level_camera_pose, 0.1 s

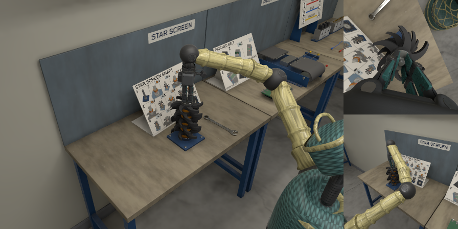R 81 793 1205, 0 100 0, -15 0 -99, 15. Base. Camera 1062, 0 60 80, 100 0 0
R520698551500600500485500401015 B500500500

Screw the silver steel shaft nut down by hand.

R520698551500600500478500403000
